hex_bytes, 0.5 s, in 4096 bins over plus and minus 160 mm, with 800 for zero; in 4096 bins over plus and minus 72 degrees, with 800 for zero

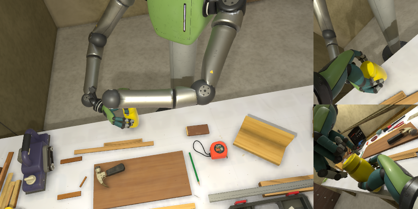R -198 941 612, 97 21 13, 14 0 -99, 65, tips 15 10 125, 20 91 128, 4 87 125, -13 89 122, -28 90 109. L -196 873 612, 1 100 0, -1 0 -100, 63, tips 15 -8 124, 24 -85 125, 6 -86 125, -10 -40 66, -21 -39 59. Camera 1019, -6 82 57, 100 7 0

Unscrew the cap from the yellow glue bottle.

8008008008008008007B58008008008008008008008008008007BB8008008008008008008008008008007498007FD8008008518007FF851801800800800800800800
